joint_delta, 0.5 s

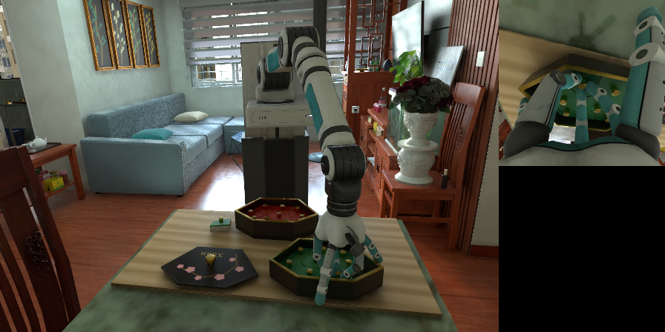R joints -9 70 60 0 50 149, 735 105 58, 0 0 -100, -76 -65 0, 11, tips 0 -13 147, 102 -33 138, 8 11 146, -8 10 147, -101 -33 138. Torso joints 719. Base. Camera 1360 -49 514, -95 -5 -31, -3 100 -5

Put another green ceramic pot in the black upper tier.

R500499501500500500503t500498500i500500500m501502500r499502500l500500500 B500500500
